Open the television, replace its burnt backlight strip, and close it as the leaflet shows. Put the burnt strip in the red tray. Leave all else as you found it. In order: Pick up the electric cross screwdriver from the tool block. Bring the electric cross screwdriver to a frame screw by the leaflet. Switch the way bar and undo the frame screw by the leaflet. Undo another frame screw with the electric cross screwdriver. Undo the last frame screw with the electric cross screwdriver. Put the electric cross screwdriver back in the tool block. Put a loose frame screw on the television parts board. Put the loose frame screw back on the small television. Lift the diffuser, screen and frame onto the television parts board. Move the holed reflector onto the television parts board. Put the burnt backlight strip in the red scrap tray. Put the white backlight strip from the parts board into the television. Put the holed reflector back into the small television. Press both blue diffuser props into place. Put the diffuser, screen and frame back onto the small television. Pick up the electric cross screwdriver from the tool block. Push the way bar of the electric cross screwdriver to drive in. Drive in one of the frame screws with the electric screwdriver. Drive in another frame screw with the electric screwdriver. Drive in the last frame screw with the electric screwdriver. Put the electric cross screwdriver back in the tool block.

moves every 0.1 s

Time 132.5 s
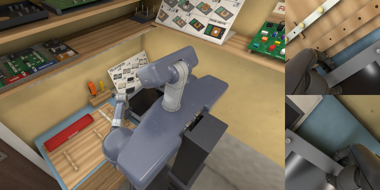C546 R531741499453569445545572552006t515540624i524563625m505559625r490543556l478542551e580679442 L473739432547570554545428553032t515476624i524429625m506429625r490460566l479461559e457704344

Rt501520492 L505501501i500504500
L506502504t500496500i500501500m500502500
L504501503t501489498i499504499m500505498r500500498l500500498
L501501500t500498500i500501500m500502500r500500499l501500500
Lt501493498i500505499m500505499r500500498l500500498
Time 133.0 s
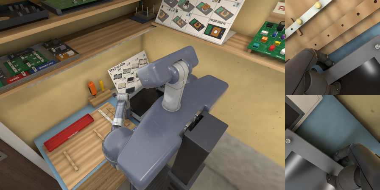C546 R531741499453569445545572552006t515540624i524563625m505559625r490543556l478542551e580679442 L475740434547570554545428553020t516469623i523433625m506435625r490460565l479461559e458703345

Lt499506501i501500501m501498501r500500501l500500501
Lt499500501i500502501m501502501
Li500503501m500503501
Lt500497501i500506500m500505500
Lt500496500i500502499m500506499
L501499499t500495500i500501499m500506500
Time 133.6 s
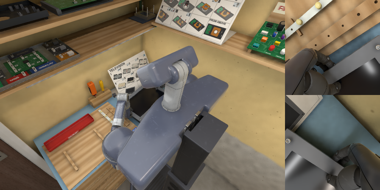C546 R531741499453569445545572552006t515540624i524563625m505559625r490543556l478542551e580679442 L475741434547570554545428553014t515467625i524436626m507439626r490460566l478461559e458703345

Rt501519492i498490497m500485491 Lt500495500m500501500
Lt500495500m500499499
Lt500498499m500504498
Lt501491497i499505499m499509497r500500499l501500499
Lt502483493i498510497m499513495r500500497l501500497
Lt503477490i498513496m499515493
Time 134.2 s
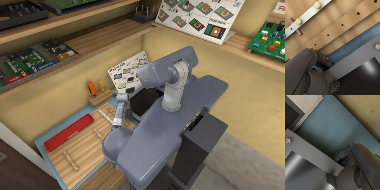C546 R531741499453569445545572552006t515540624i523563625m505559625r490544556l478542551e580679442 L475741434547570554545428553008t515463624i523438625m506442626r490460564l479461558e458703345

Lt503477490r500500497
Lr500500497l501500498
Ll501499498
Lt502478491r500500497l500499498
Lr500500497l500500498
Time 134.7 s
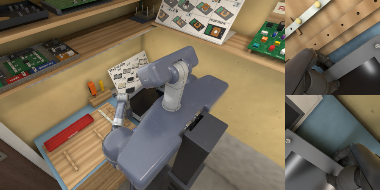C546 R531741499453569445545572552006t515540624i523563625m505559625r490544556l478542551e580679442 L475741434547570554545428553007t515462624i523439624m507442625r490460560l479460554e458703345

Ll500500498
Lr500499497l500499498
hold
hold
R501497499 L499497498r500499499l500499499
R501496499 L499495498
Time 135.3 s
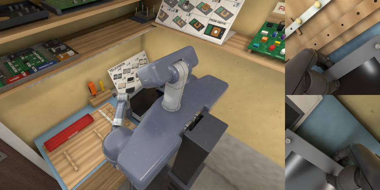C546 R531740499453569445545572552006t515540624i523563625m505559625r490543556l478542551e580679442 L475741434547570554545428553007t515462624i523439624m507442625r490458557l478458552e458703345

R501493499 L499493498
R501490498 L499491498r500499499l500500499
R500487499 L500489497e495495503
R500486499 L501487497
R500485499 L500484498
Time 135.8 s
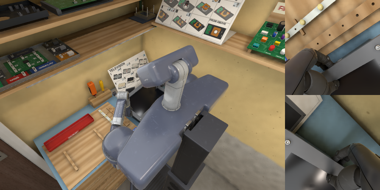C546 R531736498453569445545572552006t514541623i523562625m505561626r490543556l478542551e581677442 L475736434547570555545428553007t514462624i523440624m508441626r490457556l478458551e456702346

R500485499 L499486498i499508498m498515493
R500487499t502518493m500482489 L499490498t504478491
R500500498500500500500 L500501498m498515492
Lt504479491m498516492
Lt504481492i498509497m498516492
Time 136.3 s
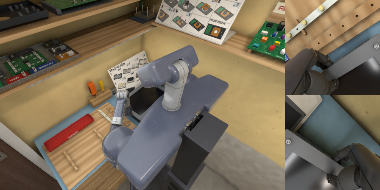C546 R531735498452568445545573552004t514541623i523561624m508559625r490544556l478542551e581677442 L475734434547569555545428553004t515460623i524439625m507442626r490457556l478458551e456702347

Lt503481492i498511496
hold
L500497498
Rt503518492m497484491 L500496498
R501492499502500499500 L499494498500500501500
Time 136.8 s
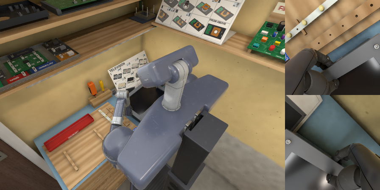C546 R530735498452569445545573552006t514540623i523562625m507560625r490544556l478542551e581677443 L475734434547569555545428553005t515460623i524439625m507442626r490457556l478458551e456702347

R501487500503499498500 L498492498
R502490500 L498493498
R502495499 L499496498499500501500
hold
hold
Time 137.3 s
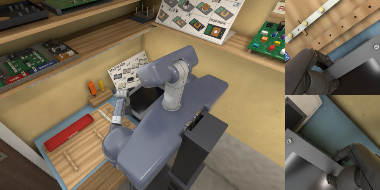C546 R531733498454570446545571553006t513540623i523562625m506560625r490544556l478542551e582676443 L475732434547569555545428553005t515460623i524439625m507442626r490457556l478458551e456701348

R495497492t505519493 L493498490
R487496484500500499500 L486498482499500500500
R479496476500500498500 L478498474
R473496470500500497500e498506497 L471498468498500499500
R468497463e497508496 L465498463498500499500
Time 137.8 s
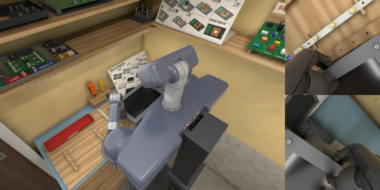C546 R520732487455570445547571552006t514540623i523562625m506560625r490544556l478542551e582680441 L465732423548569554544428553005t515461623i524439624m507442626r490457556l478458551e454705340

R465499458500500498500e494511495 L462497460
R463499457e491512496 L461497458499500500500
R462499458501501499500e488511498 L460498458
R462500458e484510499 L460498458499501501500
R461499457e481510500 L460498457
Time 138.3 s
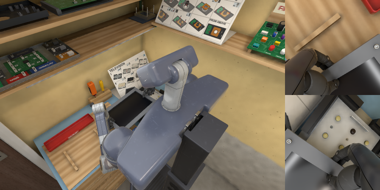C546 R499732465455571446548571552007t514540623i523563625m506560625r490544556l478542551e577686438 L443731401549569553544428553005t515461623i524439624m507442626r490457556l478458551e453710324

R461498456e478509501 L459499457
R461498455e475508502 L458499457t504480492m498517491
R461499456500501499500e473506503 L459499457499501501500
R462499457e470505503 L460500457
R463499457e468504502 L460499457e488497481
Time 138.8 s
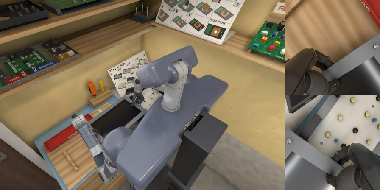C546 R477732442454570445549571551007t514540623i523563625m506560625r490544556l478542551e564691438 L421732378550569553544428553005t515461623i523439624m506442626r490457556l478458551e454712314

R463498458e466502502 L460498457e482494477
R463498458501501499500e463501502 L460497457499501501500e482493479
R463498457e461499500 L460498458e484492484
R463499456e459499498 L460498459e484491487
R464500455501501500500t506520492m499483490e457498495 L460497459e482490487
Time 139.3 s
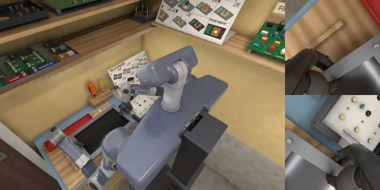C546 R456732419454571446550571550007t514540624i523563625m506560625r490544556l478542551e545692438 L399732356551569552545427552005t515461623i523439624m506442626r490457556l478458551e446708304

R464500456e456496493 L460497460
R464499457e454493491 L461497461499501501500
R463498458e453491488 L462497460
R464499459e454489484 L463497460
R468499462501501499500e458489483 L467498464
